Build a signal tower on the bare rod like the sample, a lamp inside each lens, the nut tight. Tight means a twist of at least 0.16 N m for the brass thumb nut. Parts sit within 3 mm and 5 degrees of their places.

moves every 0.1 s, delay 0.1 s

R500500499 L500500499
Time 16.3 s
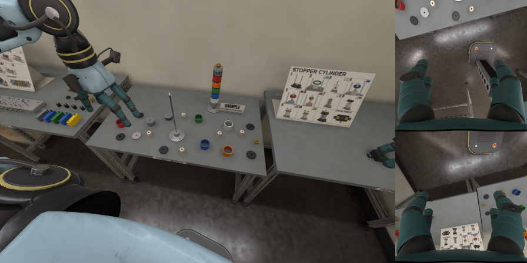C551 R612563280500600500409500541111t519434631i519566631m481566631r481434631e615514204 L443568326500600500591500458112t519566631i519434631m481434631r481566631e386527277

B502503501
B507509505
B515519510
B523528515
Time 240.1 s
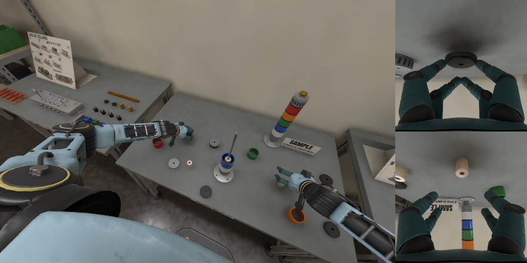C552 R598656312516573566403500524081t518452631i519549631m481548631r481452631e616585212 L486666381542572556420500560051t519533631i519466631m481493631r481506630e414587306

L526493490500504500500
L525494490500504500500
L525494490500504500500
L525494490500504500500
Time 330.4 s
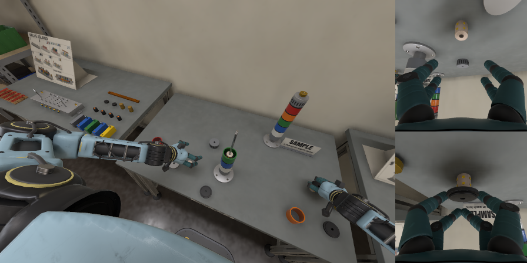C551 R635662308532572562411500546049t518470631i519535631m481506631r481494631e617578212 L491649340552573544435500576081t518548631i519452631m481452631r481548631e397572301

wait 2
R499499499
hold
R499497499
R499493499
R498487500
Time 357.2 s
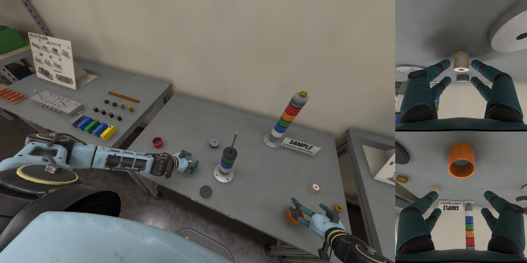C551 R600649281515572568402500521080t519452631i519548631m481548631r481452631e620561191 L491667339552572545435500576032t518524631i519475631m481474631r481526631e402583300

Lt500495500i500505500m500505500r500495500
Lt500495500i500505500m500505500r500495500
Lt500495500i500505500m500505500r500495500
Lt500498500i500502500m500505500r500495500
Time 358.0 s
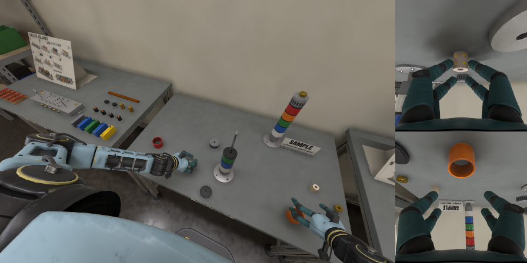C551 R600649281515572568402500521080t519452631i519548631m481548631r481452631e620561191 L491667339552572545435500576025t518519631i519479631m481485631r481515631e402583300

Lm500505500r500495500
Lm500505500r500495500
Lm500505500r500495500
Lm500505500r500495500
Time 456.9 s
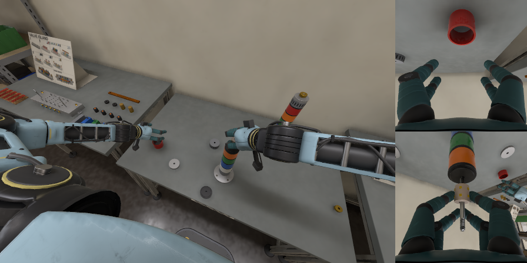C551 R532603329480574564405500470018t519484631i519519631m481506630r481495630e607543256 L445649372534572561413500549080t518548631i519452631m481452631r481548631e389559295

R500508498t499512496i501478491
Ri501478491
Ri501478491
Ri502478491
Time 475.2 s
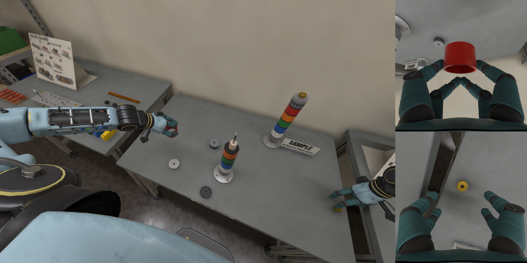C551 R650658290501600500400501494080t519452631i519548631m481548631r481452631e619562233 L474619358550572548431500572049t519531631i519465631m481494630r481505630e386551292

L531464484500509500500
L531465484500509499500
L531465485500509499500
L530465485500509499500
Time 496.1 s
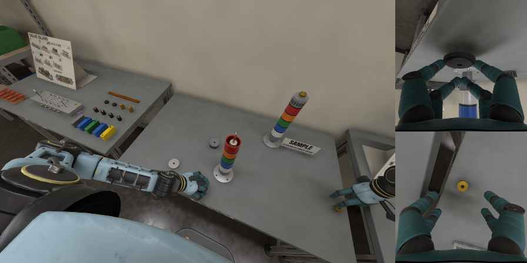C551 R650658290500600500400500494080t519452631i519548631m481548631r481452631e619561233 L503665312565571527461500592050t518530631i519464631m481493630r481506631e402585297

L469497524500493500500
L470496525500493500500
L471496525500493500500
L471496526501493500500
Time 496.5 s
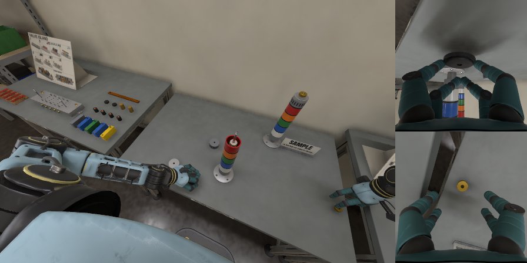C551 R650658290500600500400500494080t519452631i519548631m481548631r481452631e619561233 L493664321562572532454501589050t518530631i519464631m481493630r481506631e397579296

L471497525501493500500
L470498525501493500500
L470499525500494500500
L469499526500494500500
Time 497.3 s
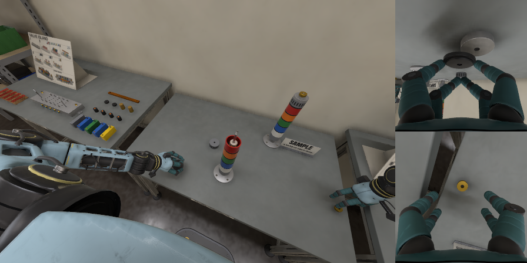C551 R650658290500600500400500494080t519452631i519548631m481548631r481452631e619561233 L475663337558571540443501582050t518530631i519464631m481493630r481506631e392571294

L489507508
L495506503
hold
hold
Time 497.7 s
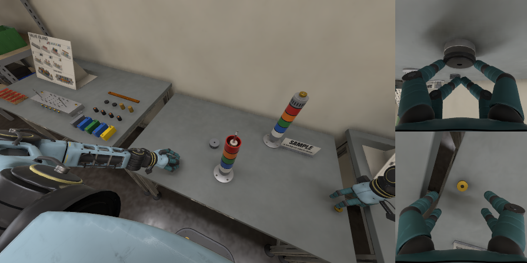C551 R650658290501600500400501494080t519452631i519548631m481548631r481452631e619561233 L471665341557571540442500582050t518530631i519464631m481493630r481506631e391572294

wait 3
L500500499
L501500499
hold
hold
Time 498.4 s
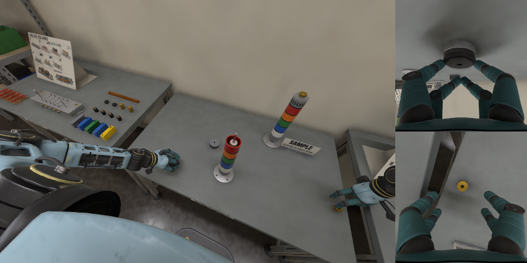C551 R650658290501600500400501494080t519452631i519548631m481548631r481452631e619561233 L471665341557572540442500581050t518530631i519464631m481493630r481506631e392572294

hold
L499500498
L499501498
L499502499t500498500i500505500m500503499
L500502500r500497499
L500503500
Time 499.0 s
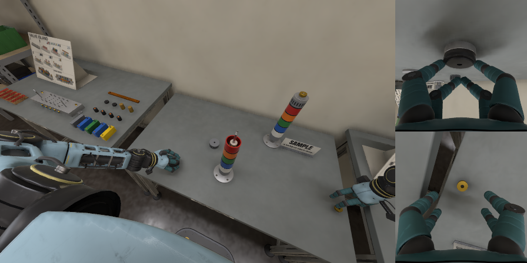C551 R650658290501600500400501494080t519452631i519548631m481548631r481452631e619561233 L471666341557572540442500582050t518530631i519464631m481493630r481506631e392572294

Li500504500
L499502499
L499503499m500503499
hold
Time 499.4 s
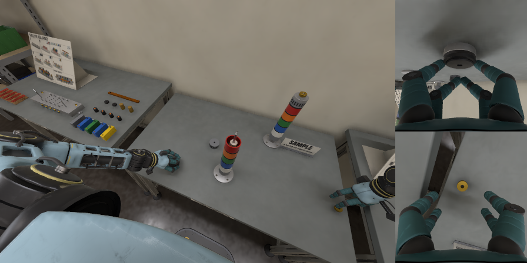C551 R650658290500600500400501494080t519452631i519548631m481548631r481452631e619561233 L471667341557572540442500582050t518530631i519464631m481493630r481506631e392573294

hold
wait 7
Lt500494499i500509499m500507497r500493497
Lt500490498i500516497m500514493r500487493
L499499499t500486497i500522496m500518491r500482490
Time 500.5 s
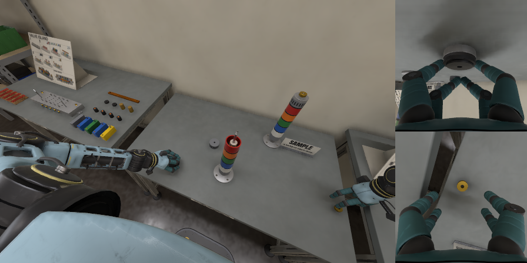C551 R650658290500600500400501494080t519452631i519548631m481548631r481452631e619561233 L471667341557572540442500582049t518530631i519464631m481493630r481506631e392573294

L499498499t501489497i500519496m500515492r500485492
L499497499t501493499i500512499m500509496r500491496
Lt500495499i500509499m500507497r500493497
L500496500
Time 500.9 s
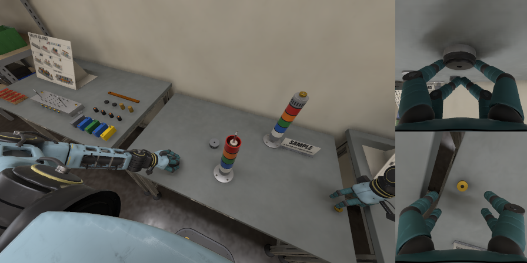C551 R650658290501600500400501494080t519452631i519548631m481548631r481452631e619561233 L471667341557572540442500581049t519529631i519465631m481494630r481506630e392573294

Li500510499
L499497499
L499498499
L499499499
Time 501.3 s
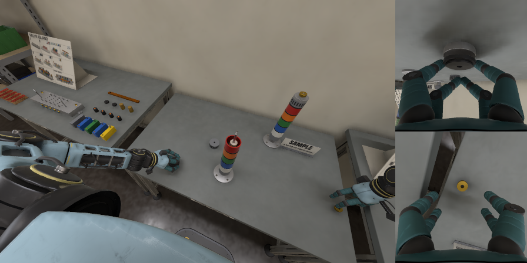C551 R650658290500600500400501494080t519452631i519548631m481548631r481452631e619561233 L471666341557572540442500582049t518530631i519465631m481494630r481506631e392572294

hold
hold
L500496499
L499492499
L499484499
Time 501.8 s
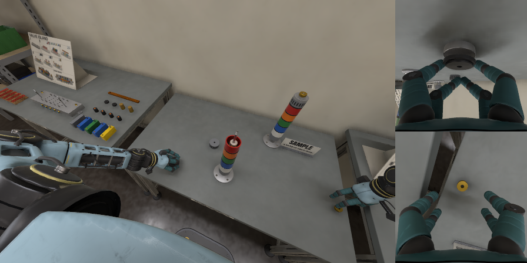C551 R650658290501600500400501494080t519452631i519548631m481548631r481452631e619561233 L471665342557572540442500581049t518530631i519465631m481494630r481506631e391571294

L500476499
L505466500500501499500
L510459501
L516456502500502499500t500493499i500512498m500509495r500490495
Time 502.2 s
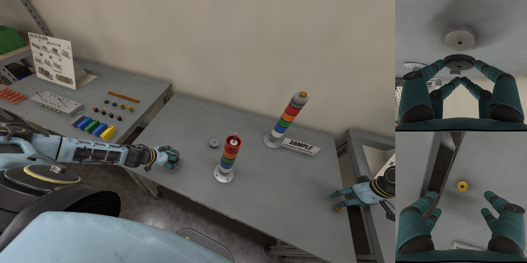C551 R650658290501600500400501494080t519452631i519548631m481548631r481452631e619561233 L472655342557571540442500582049t518530631i519465631m481494630r481506631e390564295

L521455501500503500500t500492499i500515498m500511495r500489495
L524456501500504500500t500490498i500517497m500513493r500487493
L525456501500504500500t500492499i500514498m500511495r500489495
L525457501500504500500t500493499i500512498m500509496r500491495
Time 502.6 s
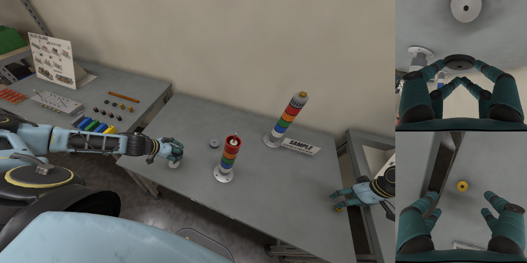C551 R650658290501600500400501494080t519452631i519548631m481548631r481452631e619561233 L478642343558571539445500583048t518529631i519465631m481494630r481505630e389560295

L525456502500504499500t500495499i500510499m500507497r500493497
L525456501500504499500
L524456501500504499500
L524456500500504500500
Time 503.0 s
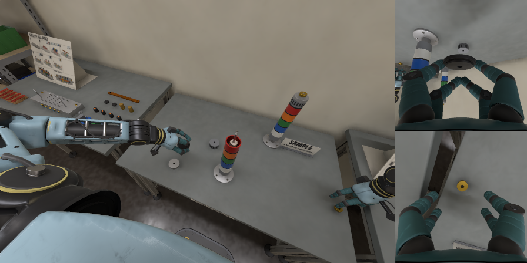C551 R650658290501600500400501494080t519452631i519548631m481548631r481452631e619561233 L488626343560571536449500586049t518530631i519465631m481494630r481506631e389557296

L524455500500504500500
L525455501500504500500
L525455501
L525455501500503500500
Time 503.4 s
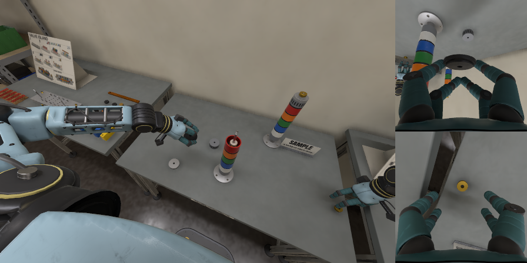C551 R650658290501600500400501494080t519452631i519548631m481548631r481452631e619561233 L496611344561572533452500588049t518530631i519465631m481494630r481506631e392557300

L524455501500504499500
L524456501500504499500
L523457502500504499500e518498520
L524457501500503500500
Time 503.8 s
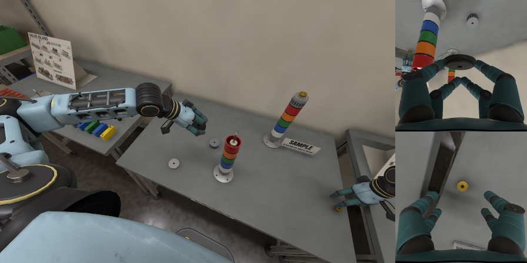C552 R649662289501600500400501493080t519452631i519548631m481548631r481452631e619566231 L503601342563571531455501589049t518530631i519465631m481494630r481506631e395562301

L525458500500503500500
L528461494500503500500
L531467487501503500500
L535478479
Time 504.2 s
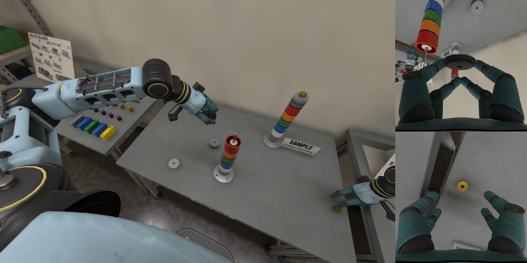C552 R649662289501600500400501493080t519452631i519548631m481548631r481452631e619565231 L512588341563572529458501591049t518530631i519465631m481494630r481506631e403561309

L537488474501502499500
L538496470500501499500
L537499469
L533503471
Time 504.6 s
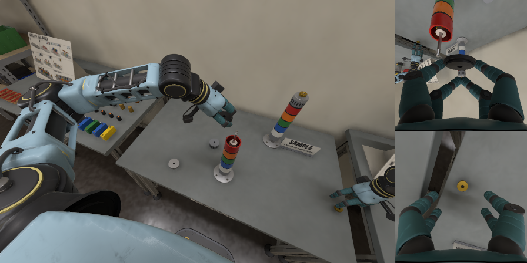C552 R649662289501600500400501493080t519452631i519548631m481548631r481452631e619565231 L524585333564572528459500591049t518530631i519465631m481494630r481506631e412562315

L526506476
L516508484
L507509492
hold
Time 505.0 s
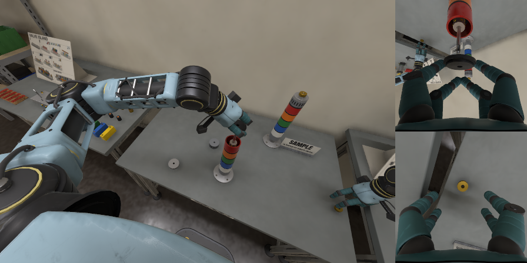C552 R649662289500600500400500493080t519452631i519548631m481548631r481452631e619565231 L532587326564571528459500591049t518530631i519465631m481494630r481506631e423565320

hold
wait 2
L499500499
hold
hold
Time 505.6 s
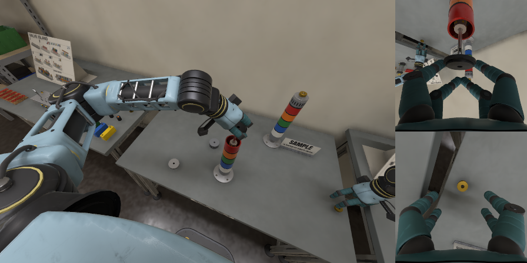C552 R649662289500600500400500493080t519452631i519548631m481548631r481452631e619565231 L532588326564571528459501591049t518530631i519465631m481494630r481506631e423566319

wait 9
L498500500
L498501500
L498502499
L498502499
hold
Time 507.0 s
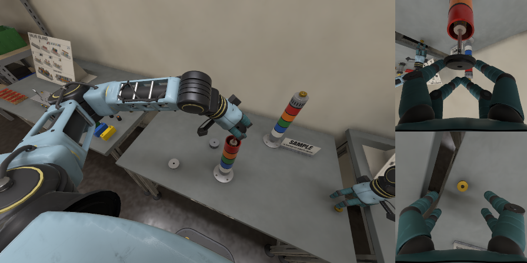C552 R649662289500600500400500493080t519452631i519548631m481548631r481452631e619565231 L532589326564571528459501591049t518530631i519465631m481494630r481506631e422566319

L498501499
hold
hold
L499500499
hold
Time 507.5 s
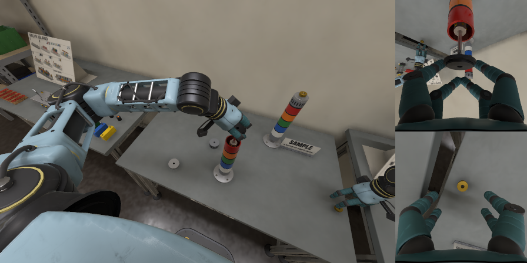C552 R649662289500600500400500493080t519452631i519548631m481548631r481452631e619565231 L532589326564571528459501591049t518530631i519465631m481494630r481506631e422566319

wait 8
L499501499
L499502499
L499503499
L499503499
L499504499
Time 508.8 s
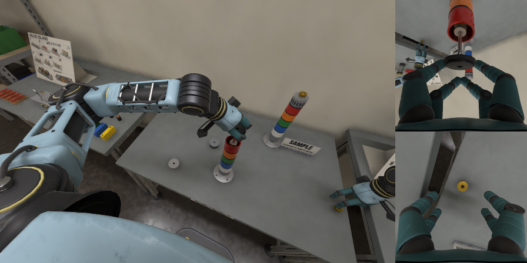C552 R649662289500600500400500493080t519452631i519548631m481548631r481452631e619565231 L532590326564571528459501591049t518530631i519465631m481494630r481506631e422567319

L499504499
L499504499
L499504499
L499504499
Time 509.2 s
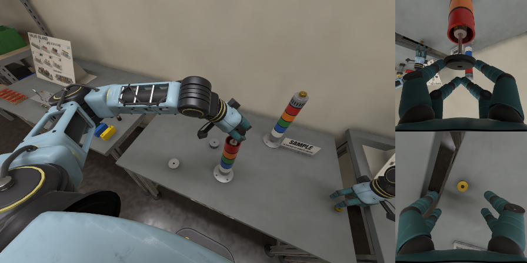C552 R649662289500600500400500493080t519452631i519548631m481548631r481452631e619565231 L532592326564571528459501591049t518530631i519465631m481494630r481506631e422567319

L499504499
L498504500
L498504500
L498504500
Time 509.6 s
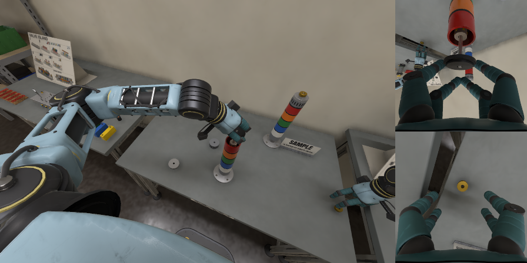C552 R649662289500600500400500493080t519452631i519548631m481548631r481452631e619565231 L532593326564571528459501591049t518530631i519465631m481494630r481506631e422568319

L499504499
L499504499
L499503499
L499502499
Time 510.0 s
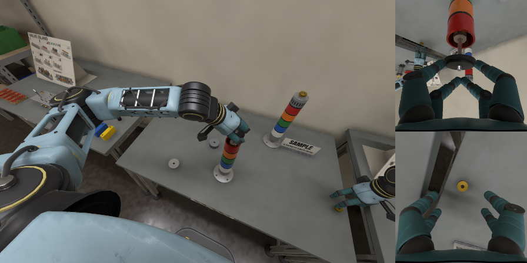C552 R649662289500600500400500493080t519452631i519548631m481548631r481452631e619565231 L532595326564571528459501591049t518530631i519465631m481494630r481506631e422569319

hold
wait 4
L498499499
hold
hold
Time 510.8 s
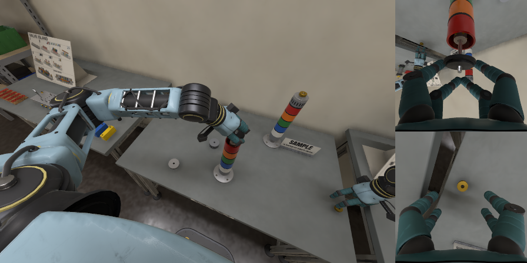C552 R649662289500600500400500493080t519452631i519548631m481548631r481452631e619565231 L532595326564571528459501591049t518530631i519465631m481494630r481506631e422569318

L498500499
hold
hold
L498501500
L498503500
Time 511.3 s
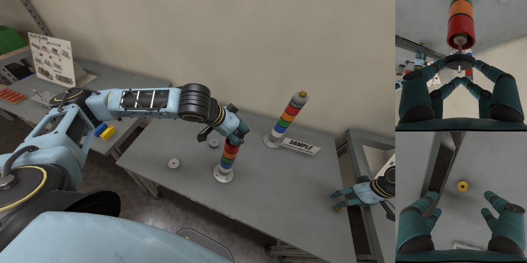C552 R649662289500600500400500493080t519452631i519548631m481548631r481452631e619565231 L532595326564571528459501591049t518530631i519465631m481494630r481506631e421569318

L499506500
L499509500
L499512499
L498514499
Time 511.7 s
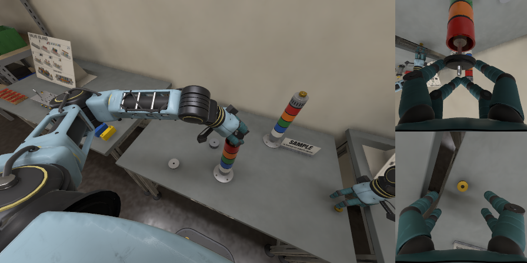C552 R649662289500600500400500493080t519452631i519548631m481548631r481452631e619565231 L532598326564571528459501591049t518530631i519465631m481494630r481506631e421570318

L499515499
L499513499
L499510499
L499507499
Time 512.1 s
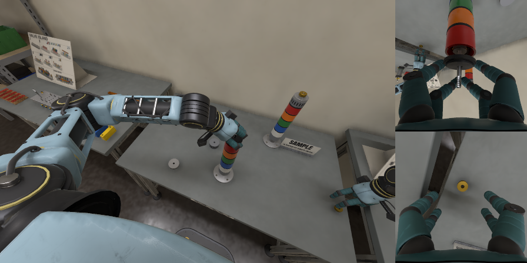C552 R649662289500600500400500493080t519452631i519548631m481548631r481452631e619565231 L532602326564571528459501591049t518530631i519465631m481494630r481506631e421572317

hold
hold
hold
hold
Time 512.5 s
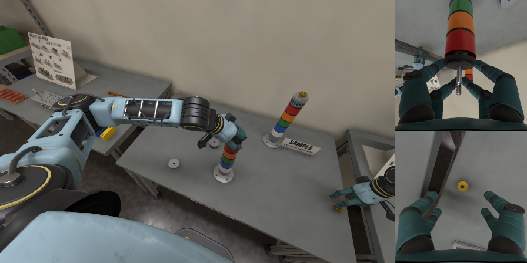C552 R649662289500600500400500493080t519452631i519548631m481548631r481452631e619565231 L532604326564571528459501591049t518530631i519465631m481494630r481506631e421572317

L498500499
L498501499
L498503499
L499503499
L499503500
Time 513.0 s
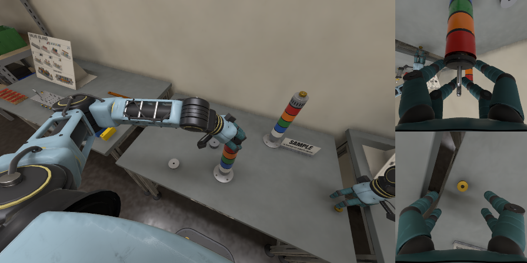C552 R649662289500600500400500493080t519452631i519548631m481548631r481452631e619565231 L532605326564571528459501591049t518530631i519465631m481494630r481506631e421573317

L499503500
L498503499
L498503499
hold
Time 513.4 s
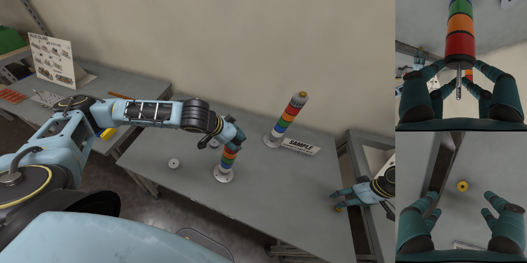C552 R649662289500600500400500493080t519452631i519548631m481548631r481452631e619565231 L532605326564571528459501591049t518530631i519465631m481494630r481506631e421573317

L498503499
L499499499t500493500i500512498m500509496r500490496
Lt500493499i500513498m500510495r500489495
hold
Lt501492498i500512498m500511495r500489495
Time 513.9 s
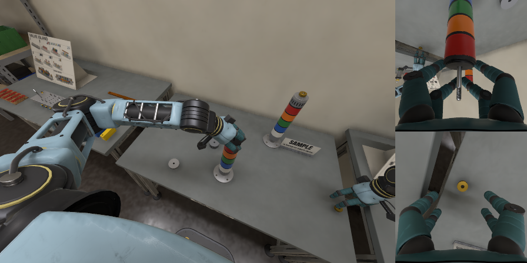C552 R649662289500600500400500493080t519452631i519548631m481548631r481452631e619565231 L532606326564571528459501591045t518528631i519467631m481495630r481504630e421573317

hold
hold
L498500499t500495499i500509499m500507497r500493497
Lt500499500i500503500m500502499r500498499
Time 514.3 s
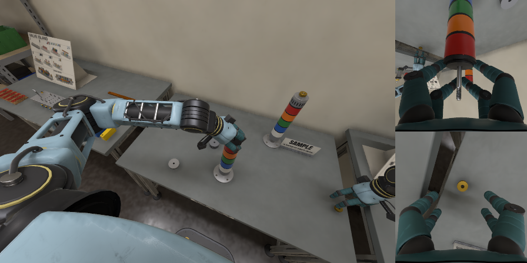C552 R649662289500600500400500493080t519452631i519548631m481548631r481452631e619565231 L532605326564571528459501591045t519528631i519467631m481495630r481504630e421573317

Lt500501500i500499500m500499500r500501500
Lt500504500i500497500m500497500r500503500
Lt500505500i500495500m500494500r500506500
Lt500518500i500481500m500469501r500530500
